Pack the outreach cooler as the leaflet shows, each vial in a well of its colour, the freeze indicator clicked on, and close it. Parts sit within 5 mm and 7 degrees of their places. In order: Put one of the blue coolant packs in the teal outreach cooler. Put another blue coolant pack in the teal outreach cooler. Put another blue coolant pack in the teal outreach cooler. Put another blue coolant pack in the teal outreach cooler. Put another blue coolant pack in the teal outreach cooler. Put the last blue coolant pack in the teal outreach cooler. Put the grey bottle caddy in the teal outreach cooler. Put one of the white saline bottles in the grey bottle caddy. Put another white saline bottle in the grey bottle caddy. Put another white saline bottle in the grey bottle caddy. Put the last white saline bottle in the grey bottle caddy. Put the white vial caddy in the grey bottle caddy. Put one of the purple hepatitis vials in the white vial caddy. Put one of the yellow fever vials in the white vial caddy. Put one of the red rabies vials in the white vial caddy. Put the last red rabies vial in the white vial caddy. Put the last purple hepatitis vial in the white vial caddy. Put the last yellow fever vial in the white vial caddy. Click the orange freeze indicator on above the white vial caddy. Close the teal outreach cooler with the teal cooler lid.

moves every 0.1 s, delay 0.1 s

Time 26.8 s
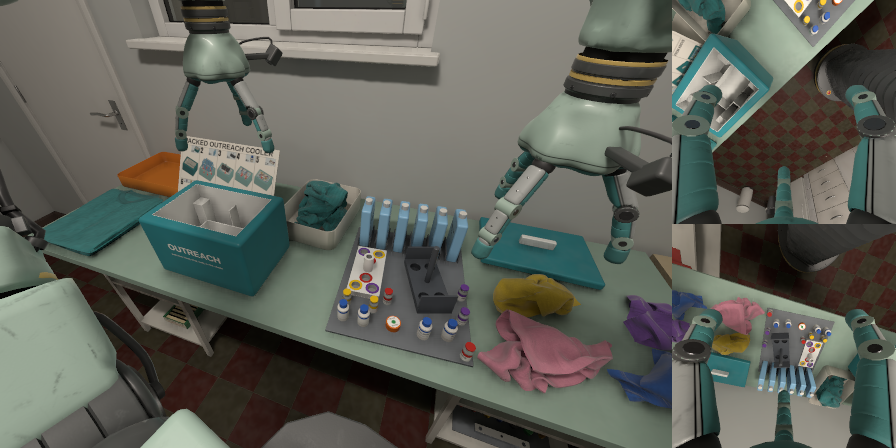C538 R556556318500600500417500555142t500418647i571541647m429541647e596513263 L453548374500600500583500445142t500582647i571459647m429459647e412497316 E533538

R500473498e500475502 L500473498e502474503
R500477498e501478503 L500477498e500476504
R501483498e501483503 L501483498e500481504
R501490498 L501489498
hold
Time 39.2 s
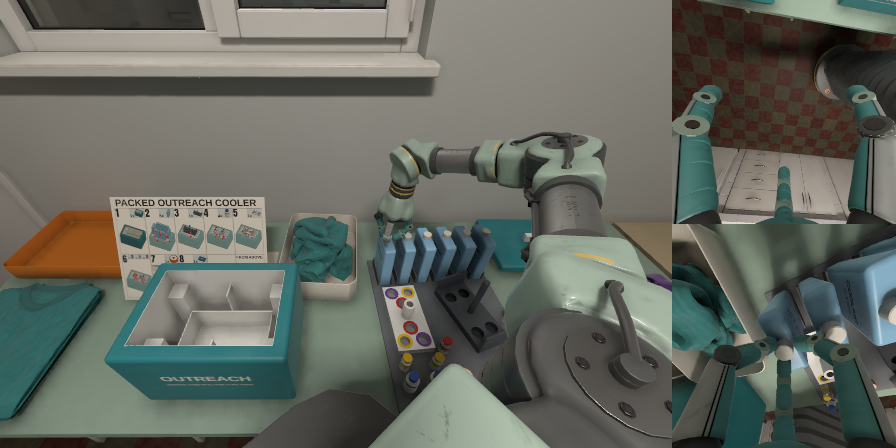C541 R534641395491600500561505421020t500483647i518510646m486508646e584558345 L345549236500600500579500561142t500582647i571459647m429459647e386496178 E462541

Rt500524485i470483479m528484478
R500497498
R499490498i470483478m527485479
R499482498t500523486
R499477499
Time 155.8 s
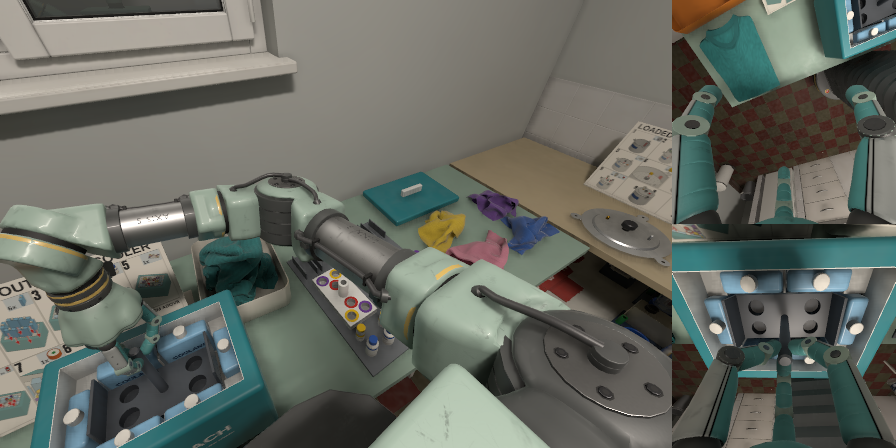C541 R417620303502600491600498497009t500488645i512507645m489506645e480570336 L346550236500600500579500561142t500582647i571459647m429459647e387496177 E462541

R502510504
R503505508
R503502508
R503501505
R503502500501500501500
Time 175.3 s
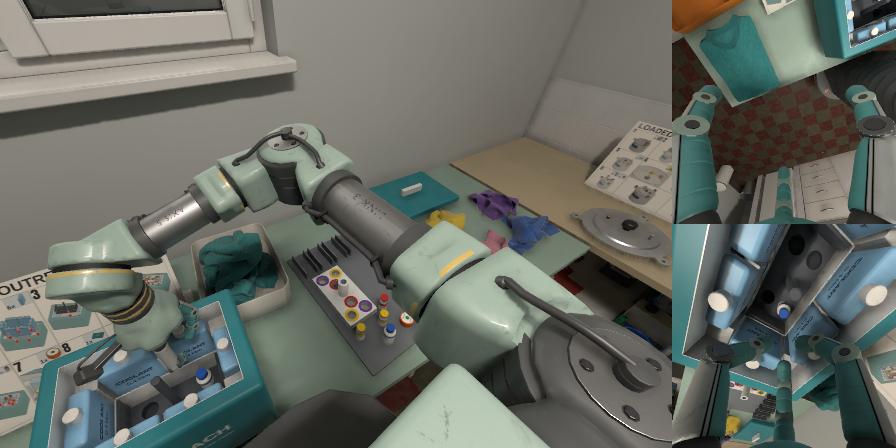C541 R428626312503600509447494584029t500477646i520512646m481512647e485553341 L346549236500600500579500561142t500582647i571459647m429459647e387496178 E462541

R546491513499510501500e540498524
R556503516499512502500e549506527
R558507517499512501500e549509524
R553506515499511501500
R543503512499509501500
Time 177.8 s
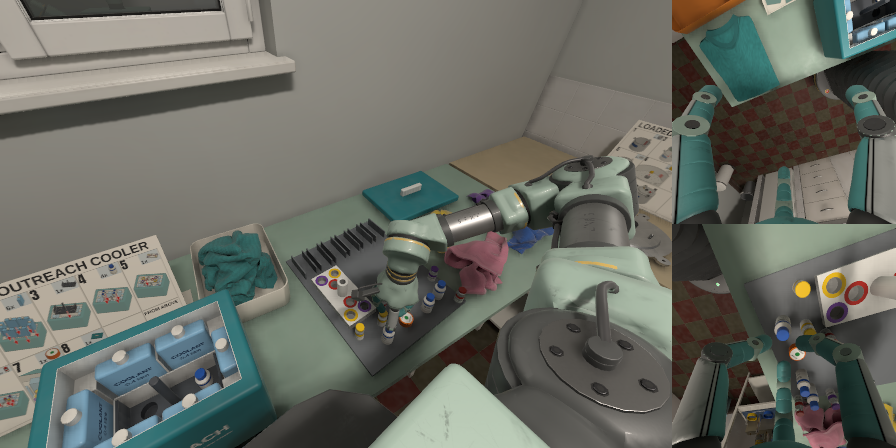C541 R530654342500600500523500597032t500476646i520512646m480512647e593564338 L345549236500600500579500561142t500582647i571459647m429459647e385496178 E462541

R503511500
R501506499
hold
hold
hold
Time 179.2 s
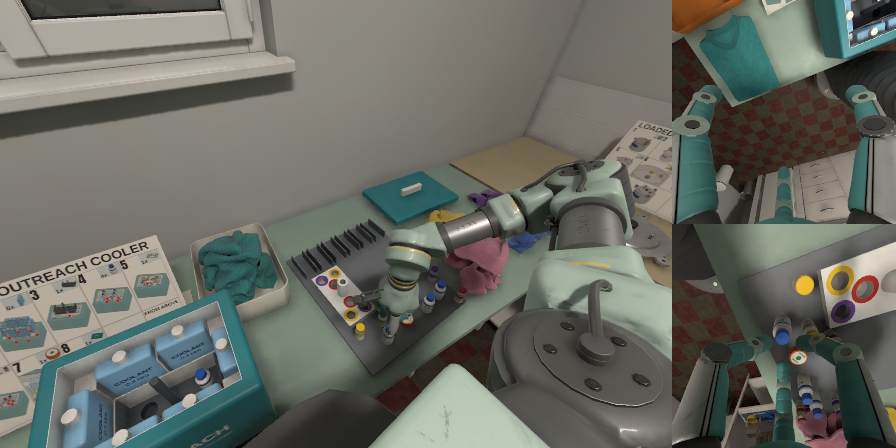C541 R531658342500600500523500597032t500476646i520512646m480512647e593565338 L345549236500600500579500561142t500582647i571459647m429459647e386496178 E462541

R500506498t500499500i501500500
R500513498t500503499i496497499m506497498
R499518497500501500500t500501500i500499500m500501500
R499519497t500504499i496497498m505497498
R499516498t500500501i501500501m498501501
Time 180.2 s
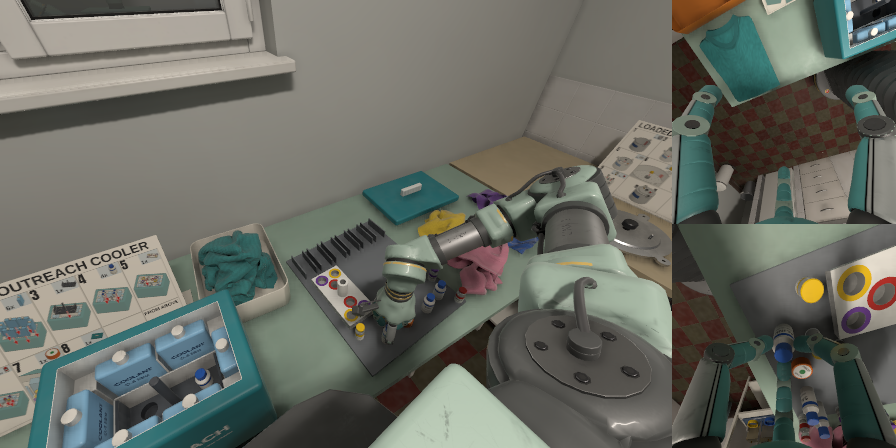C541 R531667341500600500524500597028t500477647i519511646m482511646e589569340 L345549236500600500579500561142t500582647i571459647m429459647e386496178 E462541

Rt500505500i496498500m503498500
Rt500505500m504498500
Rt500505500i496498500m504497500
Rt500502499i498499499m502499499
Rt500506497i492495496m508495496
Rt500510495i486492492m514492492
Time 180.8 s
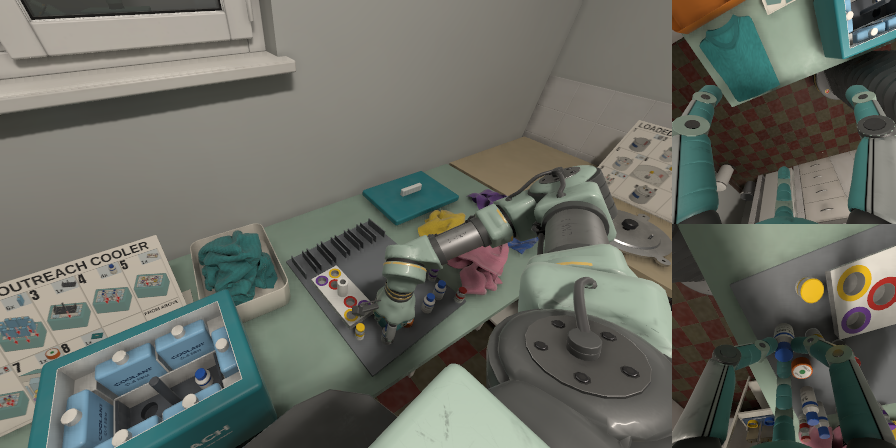C541 R531667342500600500524500597018t500483646i515509646m485509647e589569340 L345549236500600500579500561142t500582647i571459647m429459647e386496178 E462541

Rt500512494i485491491m516491491
R501497499
R500489499t500509496i489494494m511494494
R500477499
R499462499
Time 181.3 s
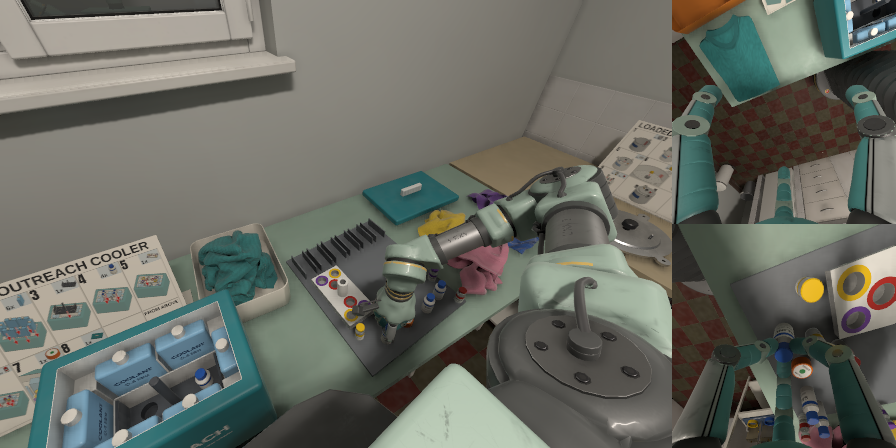C541 R531666341500600500524500597015t500484646i514508645m487508646e590569340 L345549236500600500579500561142t500582647i571459647m429459647e386496178 E462541

R497451498
R486446494500501500500
R474447488499502500500e489486510
R459453483499504499500t500510495i487493493m513492492
R449459480499505498500t500512495i485492492m515491491
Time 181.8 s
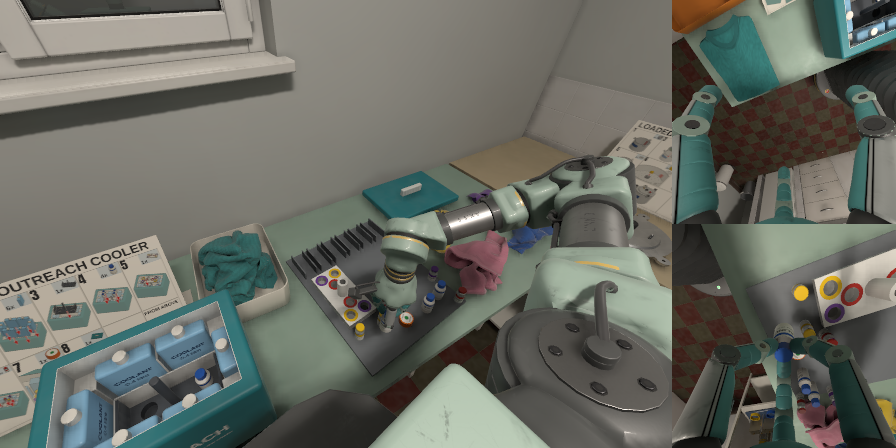C541 R527648340500600500525500597016t500484646i514508645m486508646e592563339 L345549236500600500579500561142t500582647i571459647m429459647e385496178 E462541

R443464477500506498500t500513493i483491490m517490489
R440466476500506498500
R440467475500506498500
R440467475499506498500
R440467475499506499500
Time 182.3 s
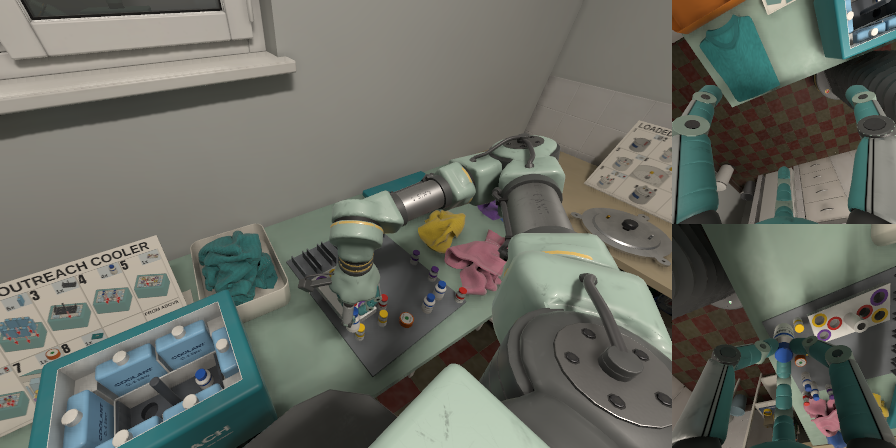C541 R504633332502600500533500595015t500484645i514508645m487508646e569561352 L345549236500600500579500561142t500582647i571459647m429459647e386496178 E462541

R440466475499506499500
R440466476500506499500
R441467476500506499500
R442470477500506499500
R445474477500505499500
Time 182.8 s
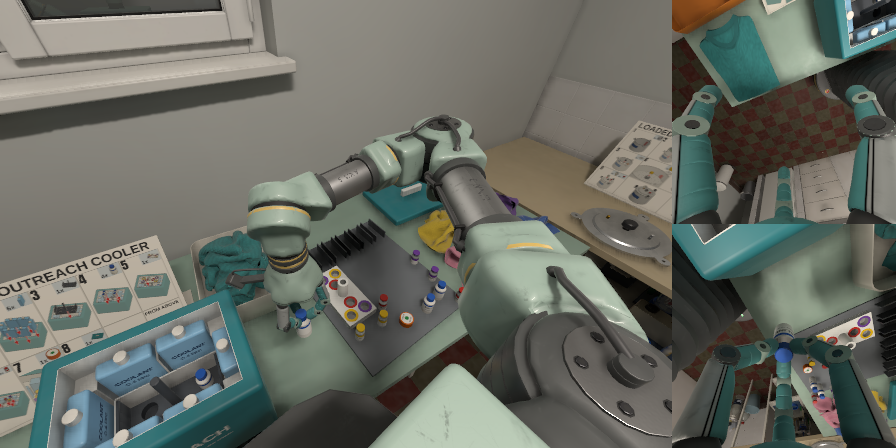C541 R479620322505600499541499591015t500484645i514508645m487508646e537556358 L345549236500600500579500561142t500582647i571459647m429459647e386496178 E462541

R452481480500505499500
R460488483500504499500
R470495487
R477498490500502500500
R476499490500503500500
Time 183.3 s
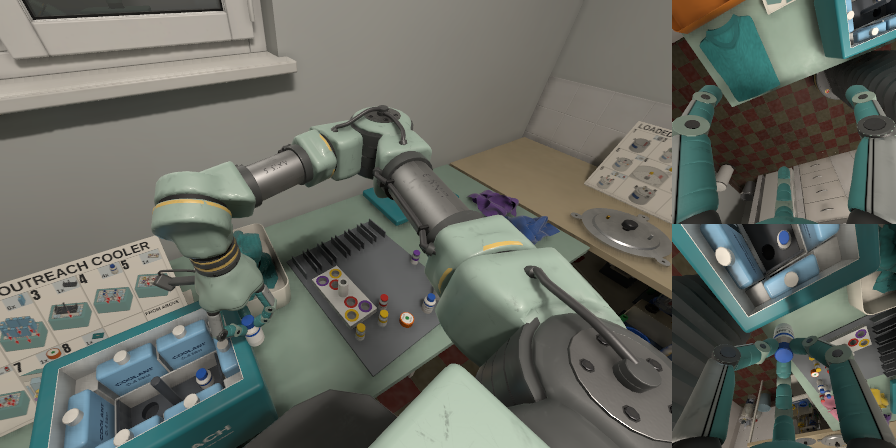C541 R459613315507600499547498588015t500484645i514508645m487508646e514552354 L345549236500600500579500561142t500582647i571459647m429459647e386496178 E462541

R469498488500503500500
R458494483500504499500
R450491480500505499500
R450492479500505499500
R455499481500505499500
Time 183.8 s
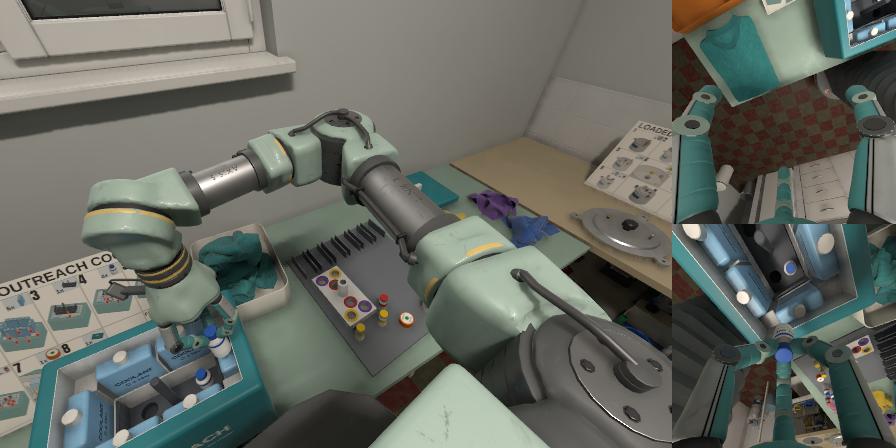C541 R444611309508600498551498586015t500484645i514508645m487508646e498551349 L345549236500600500579500561142t500582647i571459647m429459647e386496177 E462541

R468513486
R480527492
R492537496500501501500
R498541499
R501543500
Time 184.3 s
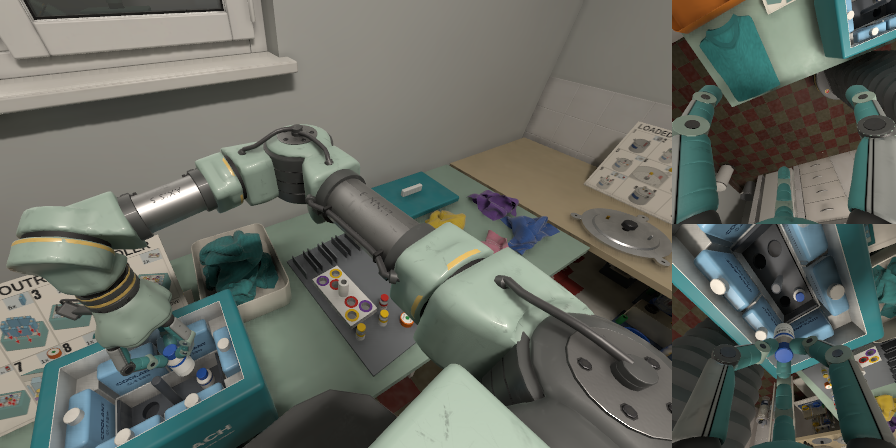C541 R431620304509600498555497584015t500484645i514508645m487508646e486557342 L346549236500600500579500561142t500582647i571459647m429459647e387496178 E462541

R501543500
R501543499
R501543499e499533495
R502542499e499534494
R502540500
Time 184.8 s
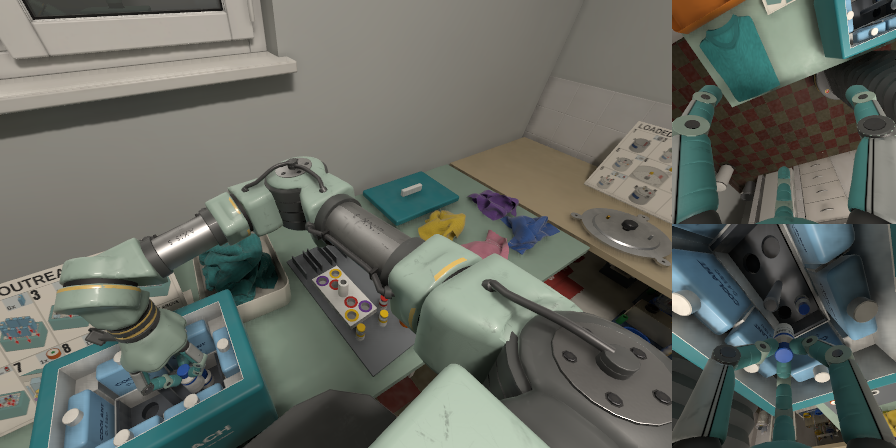C541 R431638304509600497555497583015t500484645i514508645m487508646e486570340 L346549236500600500579500561142t500582647i571459647m429459647e387496178 E462541

R502532500
R502524500
R501515500
R502509499
R502504500
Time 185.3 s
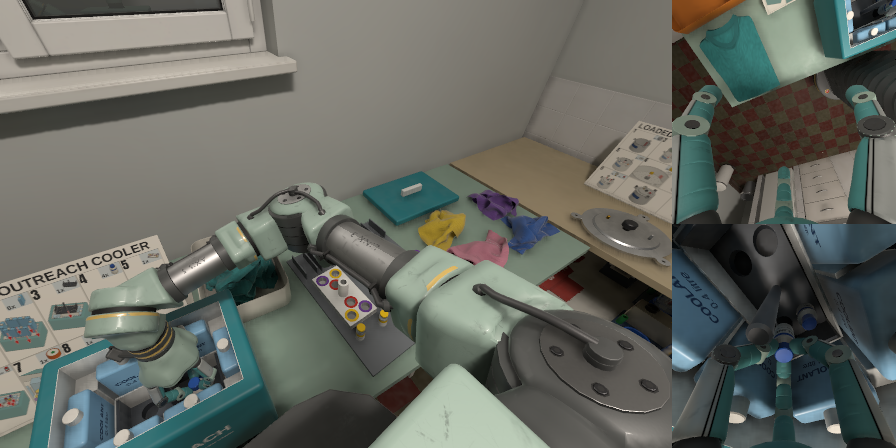C541 R431649304509600497555497584015t500484645i514508645m487508646e486576339 L346549236500600500579500561142t500582647i571459647m429459647e387496178 E462541

R502502500
R502501500
hold
hold
hold
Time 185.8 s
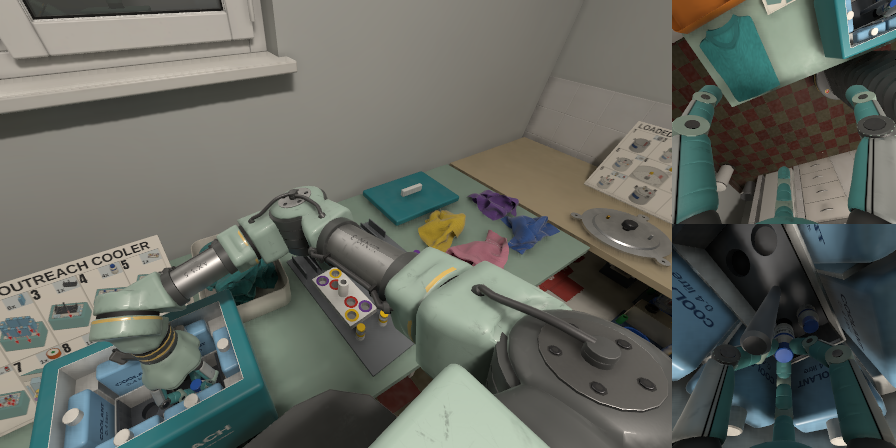C541 R431651304509600498555497584015t500484645i514508645m487508646e486577339 L346549236500600500579500561142t500582647i571459647m429459647e387496178 E462541

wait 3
R502499500
hold
hold
R502504500500500499500
R502508499
R502511499
R502511499
R502511500
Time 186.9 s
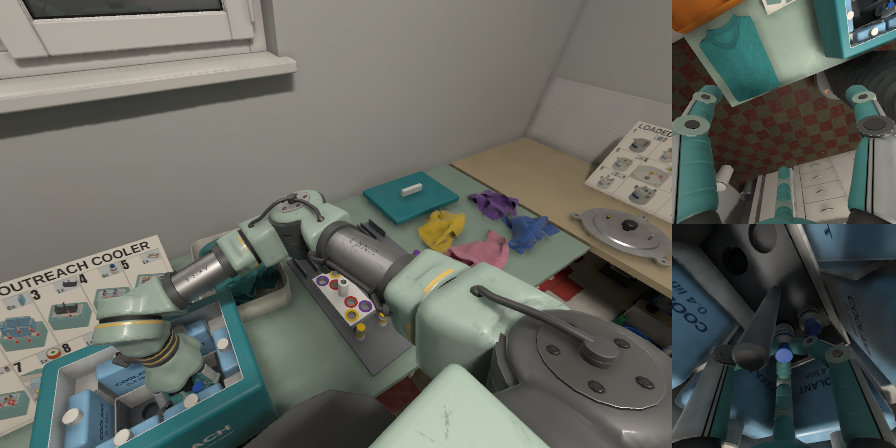C541 R431654304510599497555497584015t500484645i514508645m487508646e486579338 L346549236500600500579500561142t500582647i571459647m429459647e387496178 E462541

R502511500
R502511500
R502510499
R502507499
hold
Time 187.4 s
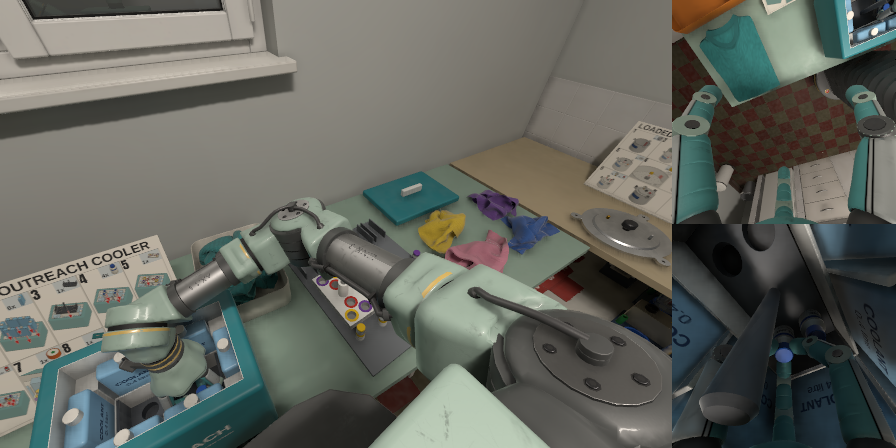C541 R431659304510599498555497584015t500484645i514508645m487508646e486582337 L346549236500600500579500561142t500582647i571459647m429459647e387496178 E462541

hold
Rt500512494i484490490m517491490
hold
hold
hold
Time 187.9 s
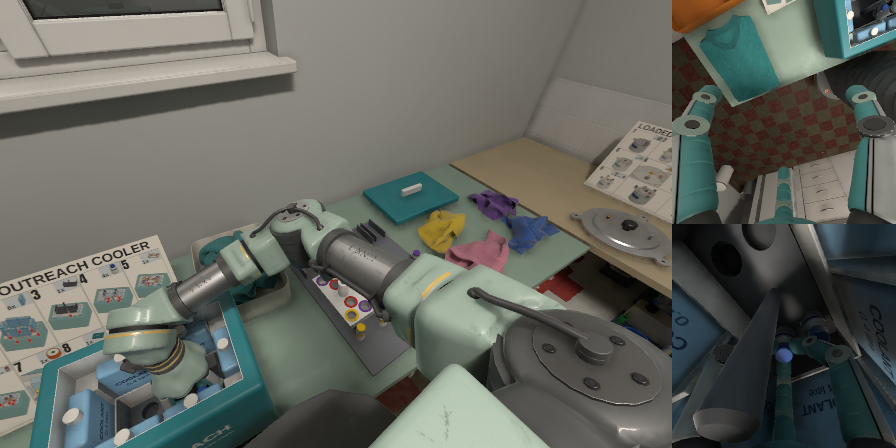C541 R431660304510600498555497584015t500484645i514507645m487508646e486583337 L346549236500600500579500561142t500582647i571459647m429459647e386496178 E462541

hold
hold
hold
hold
hold
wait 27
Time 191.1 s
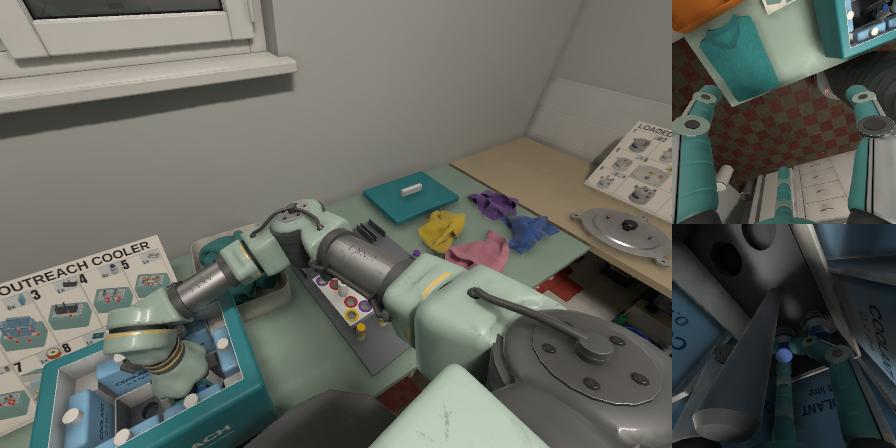C541 R431660304510600498555497584015t500484645i514507645m487508646e486583337 L346549236500600500579500561142t500582647i571459647m429459647e386496178 E462541

hold
Rt500511495i484492491m516491490
Rt500508497i488494494m512493494
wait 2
Ri489494494m512494493
hold
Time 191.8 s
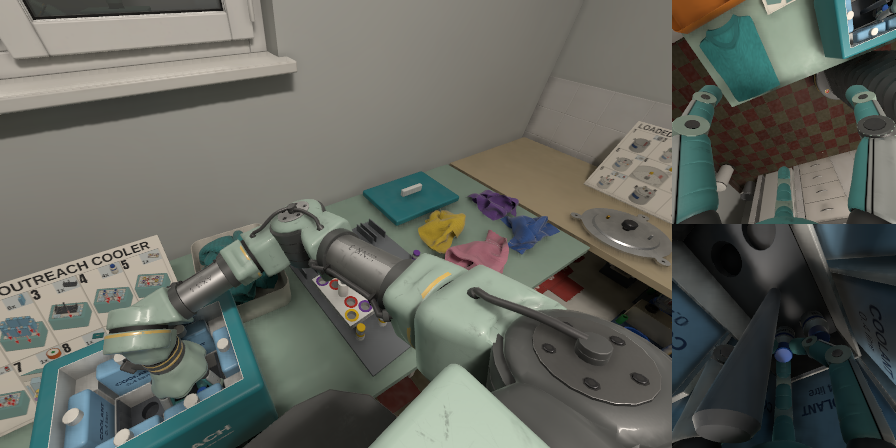C541 R431660304510600498555497584016t500484646i514508645m486507646e486583337 L346549236500600500579500561142t500582647i571459647m429459647e386496178 E462541

hold
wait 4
Rt500505498i493496497m507496497
Rt500501500i499499500m501499500
Rt500499500i501501500m499501500
Rt500498500i502501500m498501500
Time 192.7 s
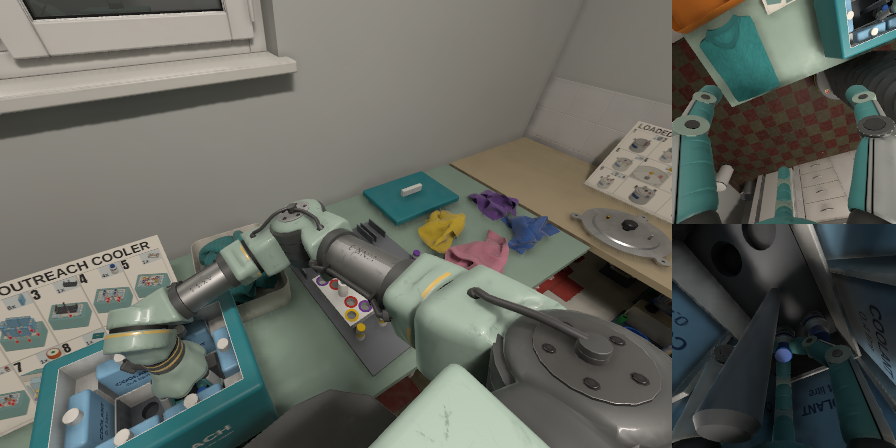C541 R431660304510600498555497584017t500483647i514508646m486507646e486583337 L346549236500600500579500561142t500582647i571459647m429459647e386496178 E462541

Rt500497499i503502499m498502499
Rt500496500i504502500m497502500
Rt500497500
Ri505502501m499501500
R501498500i504502501
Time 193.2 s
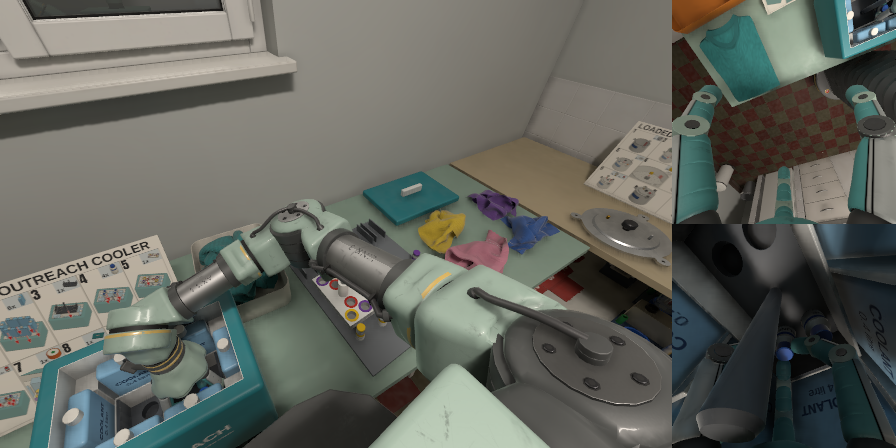C541 R431660304510600498555497584024t500478646i516509645m482510646e486583337 L346549236500600500579500561142t500582647i571459647m429459647e386496178 E462541

R501496500i504502501
R501492500i504502501
R502486500
R502479500i500500501
R502473500i498499500m499501500
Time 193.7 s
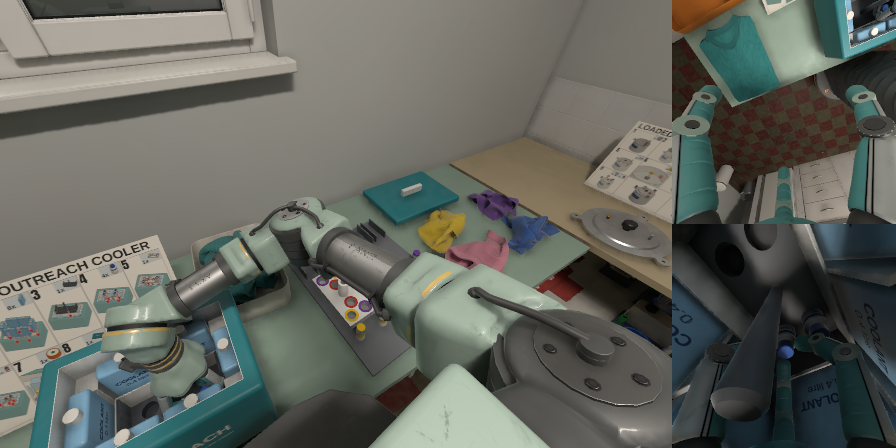C541 R431658304510599498555497584028t500478646i520511646m482510646e486581337 L346549236500600500579500561142t500582647i571459647m429459647e387496178 E462541

R501466500i499500500
R501456499t500499500m498501500
R501447499
R501441499i501501501e496464504
R504441501e501464506
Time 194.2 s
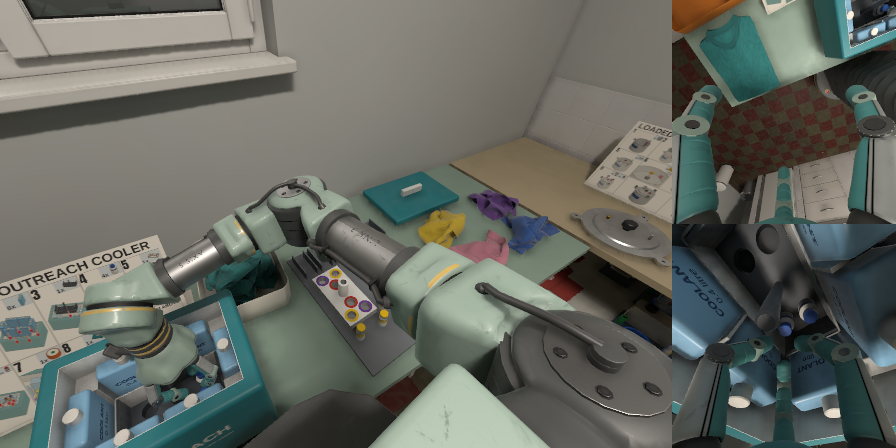C541 R431643304509600498555497584029t500477647i519511646m480511646e486572340 L346549236500600500579500561142t500582647i571459647m429459647e387496178 E462541

R508445502500501499500m500500501e505466507
R517454507501503500500t500499500m499501501e513471511
R529468512501506500500e524482516
R543482519501508500500
R555495525501511501500
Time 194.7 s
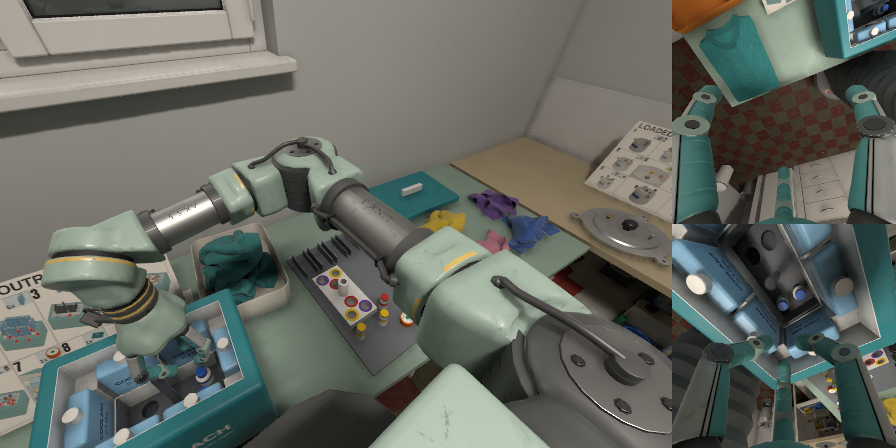C541 R435622306509600498557496582031t500476647i520512647m479512647e490558344 L346549236500600500579500561142t500582647i571459647m429459647e387496178 E462541

R563504529501513501500
R566508530501514501500
R567509530501514501500
R567511529501514501500
R566512529502513501500
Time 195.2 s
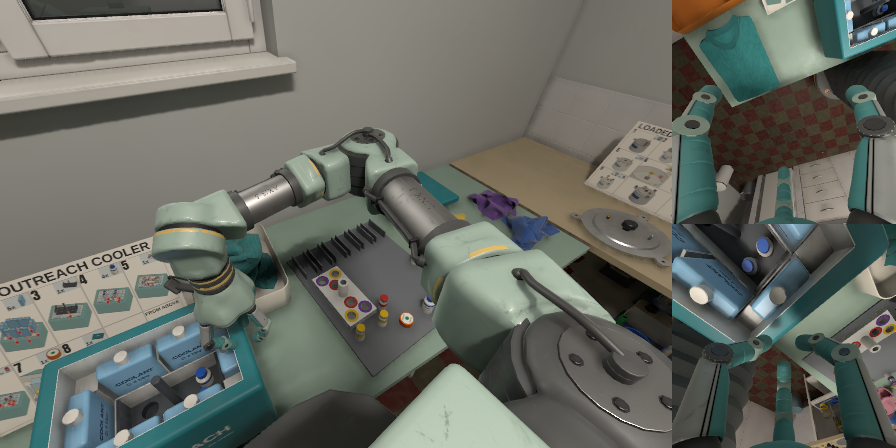C541 R462624318507600498572496569032t500476647i520512647m479512647e521561356 L346549236500600500579500561142t500582647i571459647m429459647e386496177 E462541

R566514529501513500500
R566515530501513500500
R566516530501514501500
R566516530501514501500
R566517529501514501500
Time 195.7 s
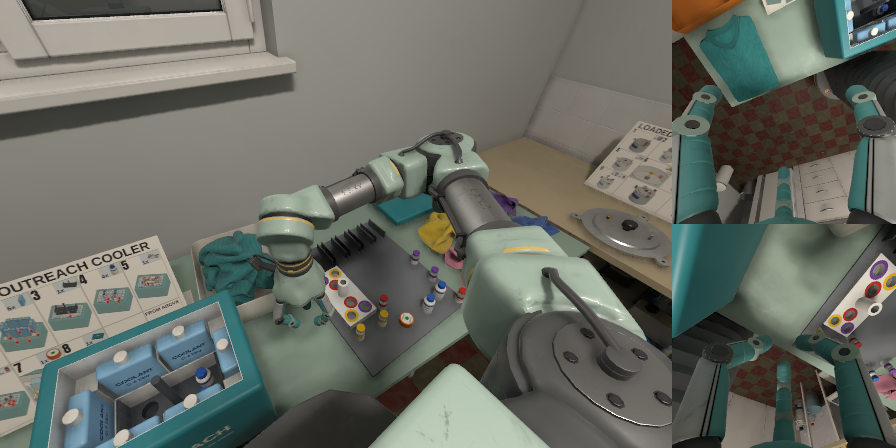C541 R486630329506600498583496556032t500476647i520512647m479512647e547563357 L345549236500600500579500561142t500582647i571459647m429459647e386496177 E462541

R566517529501513501500
R566517529502513501500
R566517529502513501500
R565516530501514501500
R565516530501514501500
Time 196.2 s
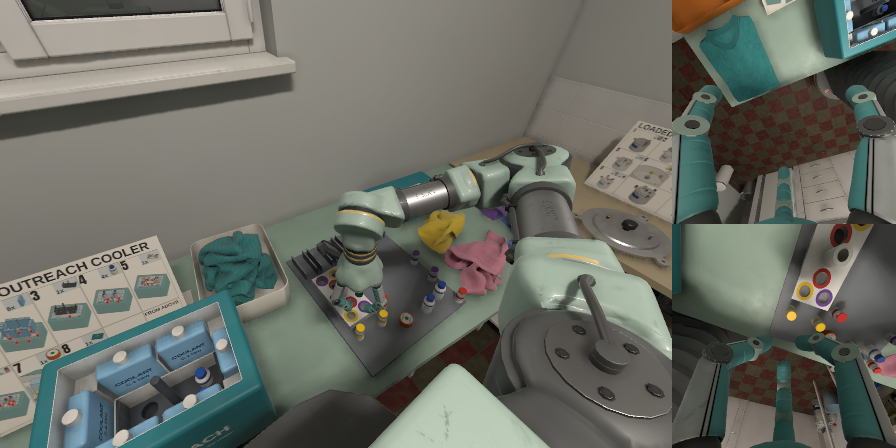C541 R513637341503600499592497538032t500476647i520512647m479512647e579564347 L345549236500600500579500561142t500582647i571459647m429459647e386496177 E462541

R565516530501514501500
R565517529501513501500
R565517529501513501500
R564516529501513501500
R562515528501513501500
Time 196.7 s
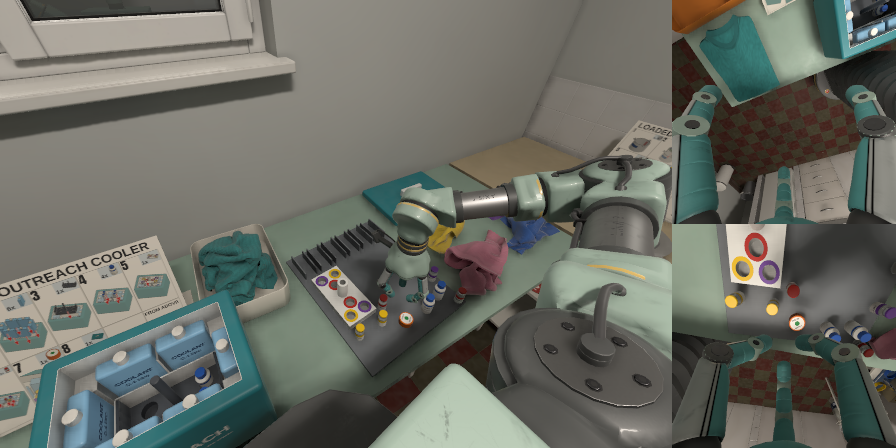C541 R542645355501600499598499518032t500476647i520512647m479512647e603560329 L345549236500600500579500561142t500582647i571459647m429459647e385496178 E462541

R556516524501512501500
R545520519501509501500
R532522514501507500500
R518522507
R508518503
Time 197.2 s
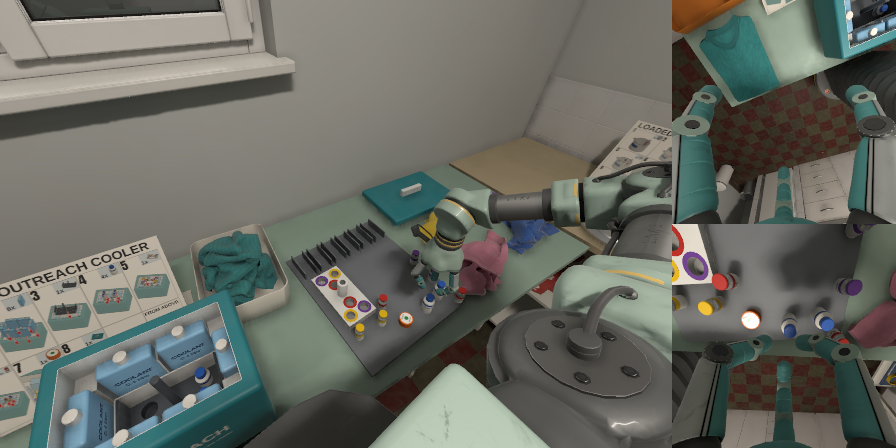C541 R561654364500600500600500503032t500476647i520512647m479512647e607559324 L345549236500600500579500561142t500582647i571459647m429459647e385496178 E462541

R502512500
R500506499
R500502498
R500501499
R500500499
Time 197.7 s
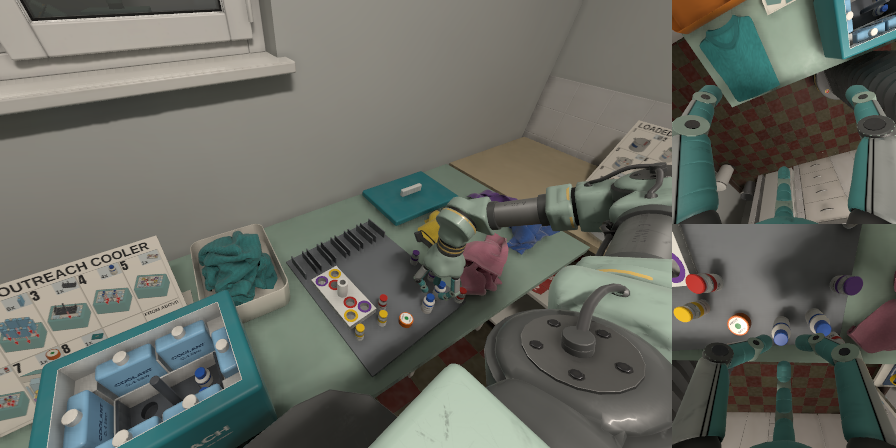C541 R563658364500600500600500502032t500476647i520512647m479512647e606560325 L345549236500600500579500561142t500582647i571459647m429459647e385496178 E462541

hold
hold
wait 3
R499498498
hold
hold
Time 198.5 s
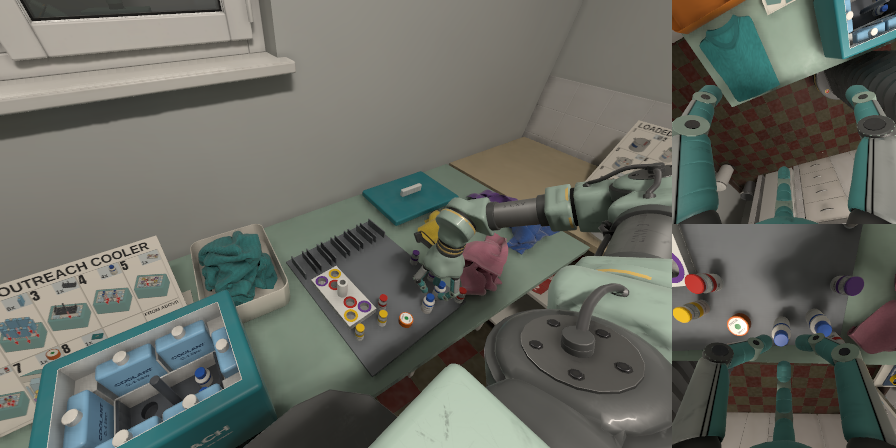C541 R562659364500600500600500502032t500476647i520512647m479512647e606560326 L345549236500600500579500561142t500582647i571459647m429459647e385496178 E462541

hold
R499506498t500501500
R499513497500500501500
R499518497
R499518497i499499500m502499500
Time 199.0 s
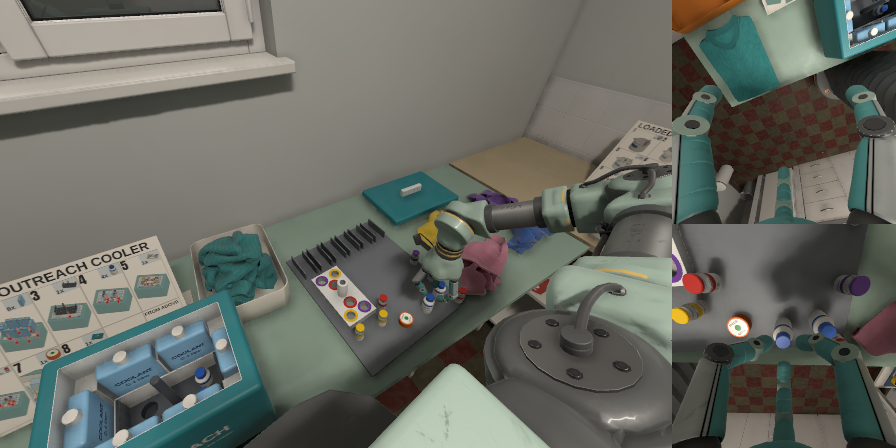C541 R562662364500600500600500502031t500477646i520512647m479512647e605561327 L345549236500600500579500561142t500582647i571459647m429459647e385496178 E462541

R499516498m501499500
R500513498
hold
R500503499
hold
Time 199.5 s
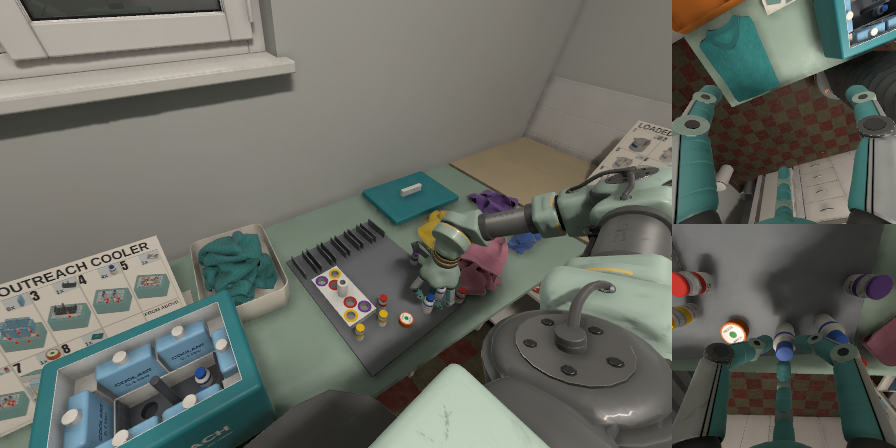C541 R562667364500600500600500502029t500477646i520511647m480511647e603563328 L345549236500600500579500561142t500582647i571459647m429459647e385496178 E462541

Rt500504500i496498500m504498500
Rt500505500i495497500m505497500
Rt500505500m505497500
Rt500505500i496498500m505498500
Rt500502499i497498498m504498498
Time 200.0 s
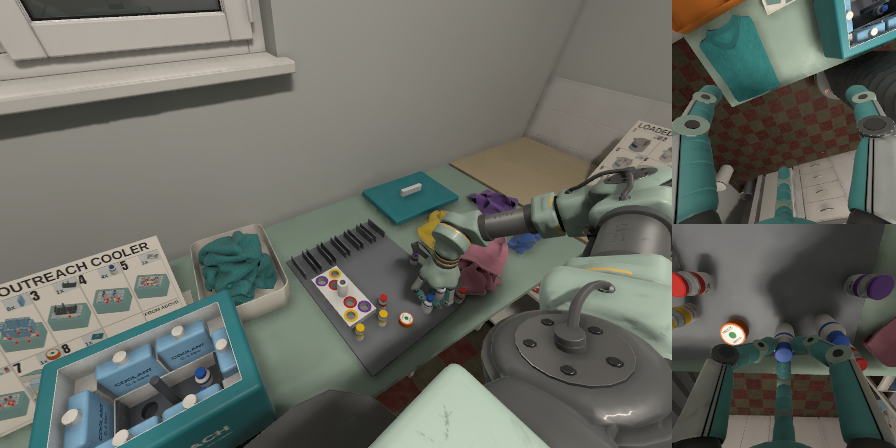C541 R562667364500600500600500502019t500482647i515509647m485509647e603563329 L345549236500600500579500561142t500582647i571459647m429459647e385496178 E462541

Rt500506497i490494495m510494495
Rt500511494i483491490m516490490
Rt500514493i481490489m518490489
R500497499
R499488498
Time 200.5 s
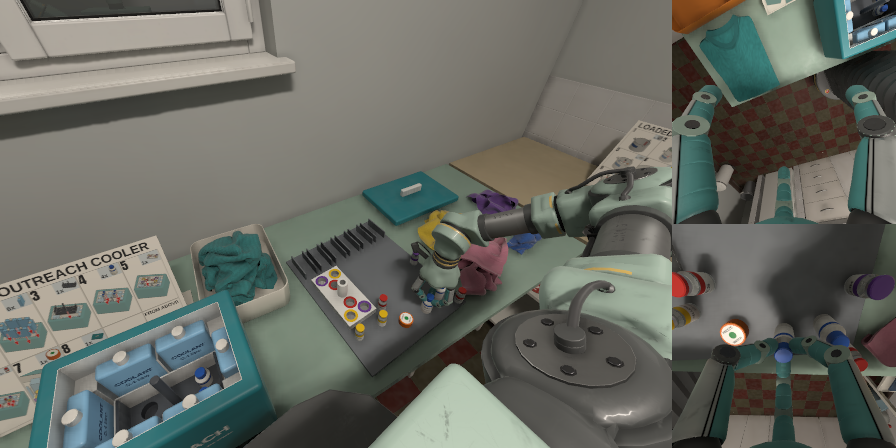C541 R562667364500600500600500502015t500484646i514507646m486507646e603563329 L345549236500600500579500561142t500582647i571459647m429459647e385496178 E462541

R496478497500502500500
R487469494500505500500
R476466489500510501500
R461467483500515501500
R449471477500520501500
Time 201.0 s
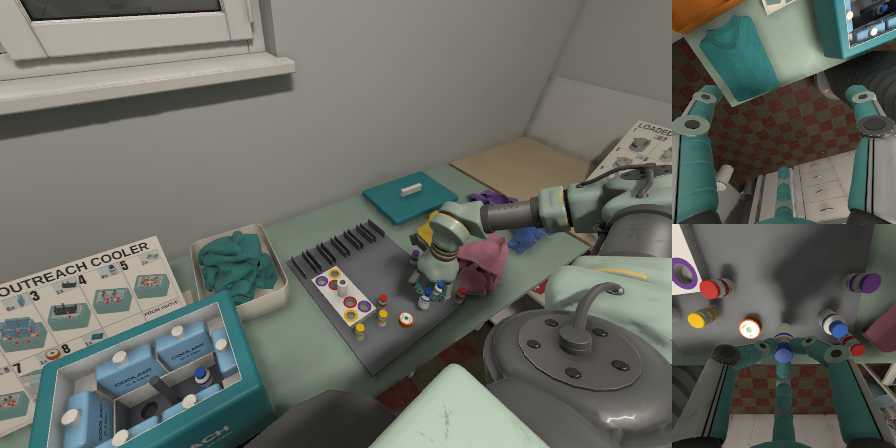C541 R557658362499600500600501496015t500484646i514507646m486507646e605561327 L345549236500600500579500561142t500582647i571459647m429459647e385496178 E462541

R441473474500523501500
R438473473500524501500
R438471473500525501500e471506527
R439470473500525501500
R440469473500525501500
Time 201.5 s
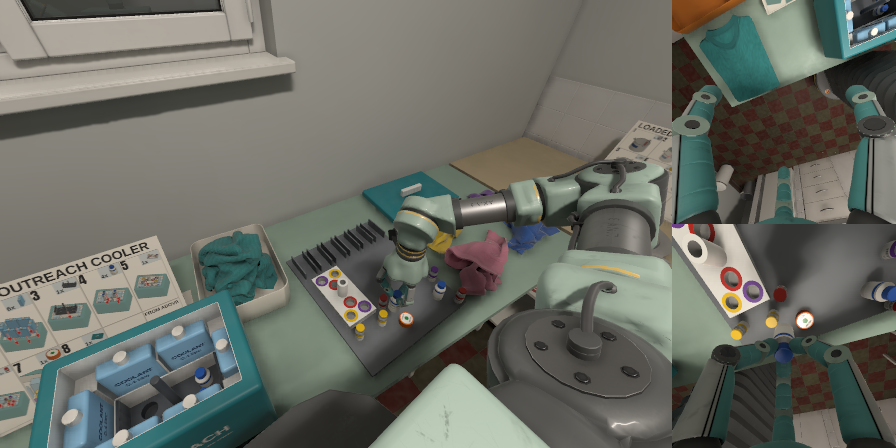C541 R530645351498600501592502460015t500484646i514507646m486507646e596563336 L345549236500600500579500561142t500582647i571459647m429459647e385496178 E462541

R440469473500524501500
R439469473499524502500
R439469474499524502500
R439470473499525502500
R440469473499525501500
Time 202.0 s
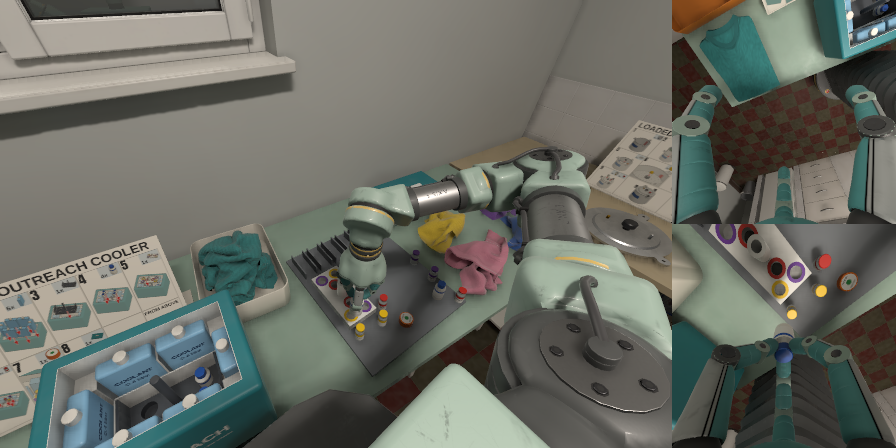C541 R507634341497600501575503434015t500484646i514507646m486507646e581564346 L345549236500600500579500561142t500582647i571459647m429459647e386496178 E462541

R440469473499525501500e429499524
R440469473499524502500e426496519
R439469473499524502500
R440470473499525502500
R439471473499525502500
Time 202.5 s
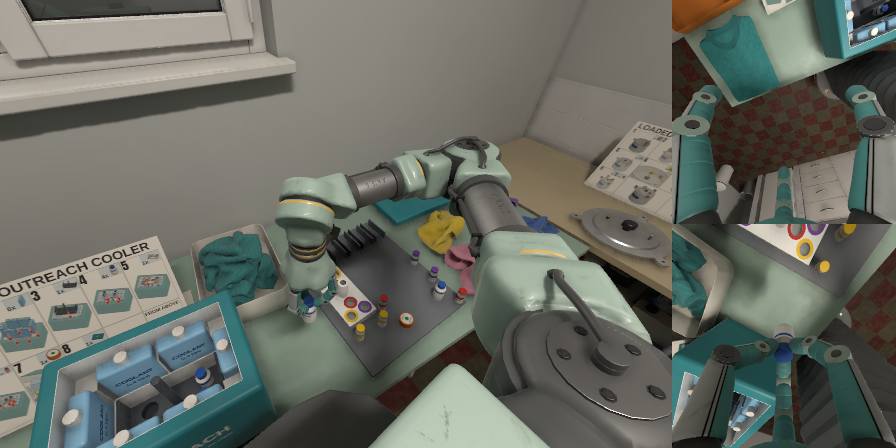C541 R479621330495600502545504411015t500484646i514507646m486507646e547564357 L345550236500600500579500561142t500582647i571459647m429459647e386497177 E462541

R439474473499525502500
R438479473499525502500
R438484473499525502500
R438490472499525502500
R438495472498525502500
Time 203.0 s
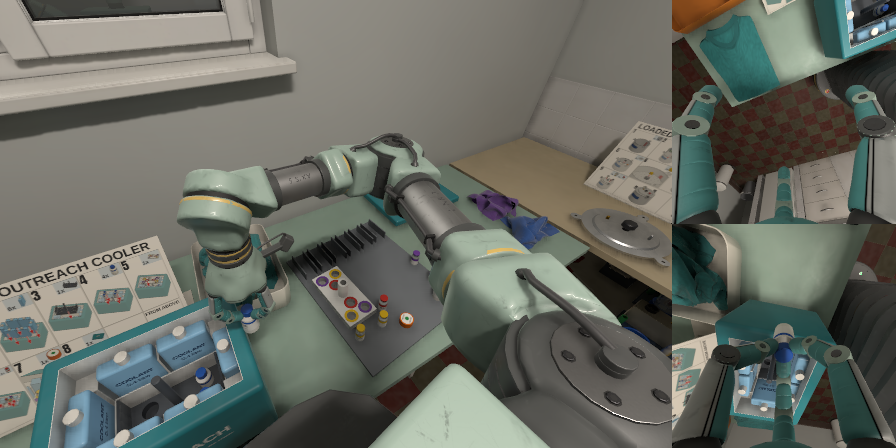C541 R453613319494600503510503401015t500484646i514507646m486507646e516563355 L345550236500600500579500561142t500582647i571459647m429459647e386497177 E462541

R438498472498525502500
R438499473498525502500
R439497473499525502500
R439495473499525502500
R441491474499524502500
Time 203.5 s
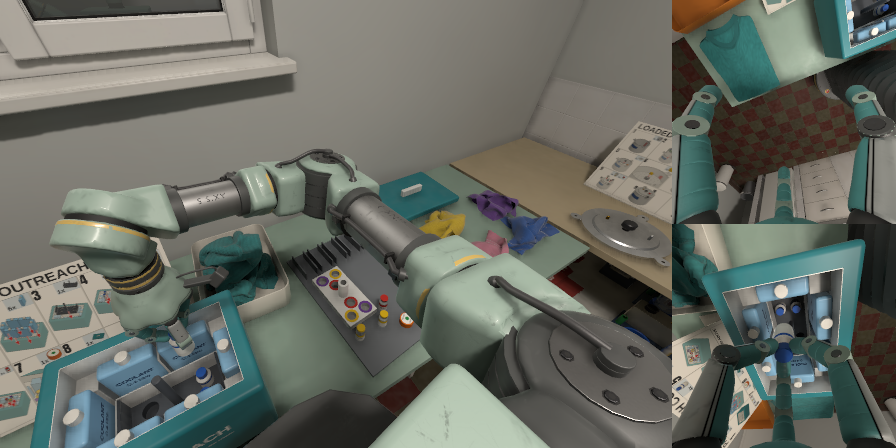C541 R429613309493600502478501402015t500484646i514507646m486507646e495565346 L346550236500600500579500561142t500582647i571459647m429459647e386496177 E462541

R444490475499523503500
R451493478499520502500
R460500482499517502500e467499470
R472514487499512502500e478506478
R482528492499508502500
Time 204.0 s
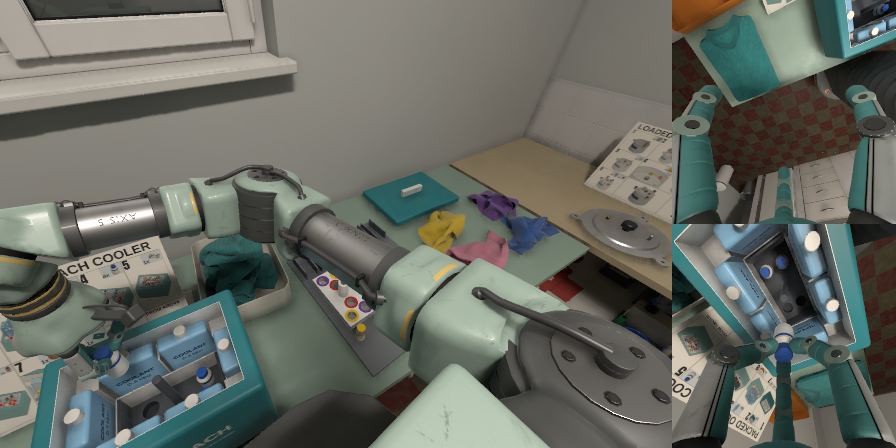C541 R408611301492600503450499413015t500484646i514507646m486507646e475564332 L346550236500600500579500561142t500582647i571459647m429459647e387496178 E462541

R492538496
R497541498500502501500e499524494
R501543499e501523496
R502543500
R502543500
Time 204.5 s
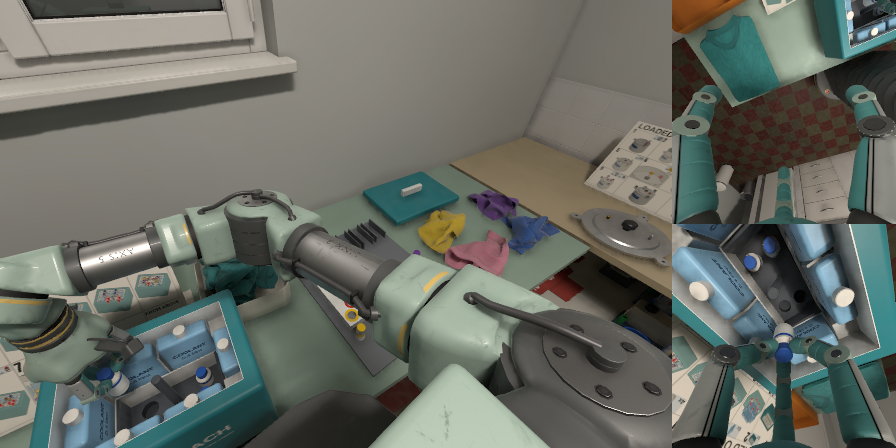C541 R404629299491600503445498416015t500484646i514507646m486507646e472573328 L346549236500600500579500561142t500582647i571459647m429459647e387496178 E462541

R502543500
R502542500e501522493
R502539499e502518494
R502532500
R502524500
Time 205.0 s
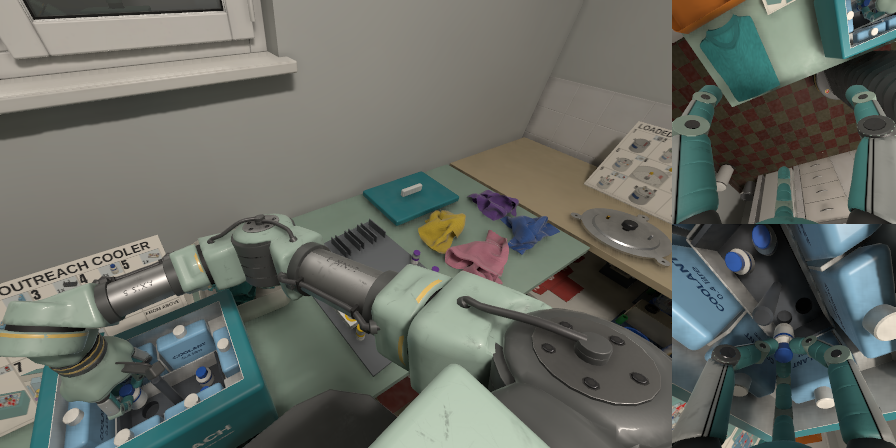C541 R404645299491600503445498416015t500484646i514507646m486507646e473581326 L346549236500600500579500561142t500582647i571459647m429459647e387496178 E462541

R501515500
R501508500
R502504499
R502502500
hold
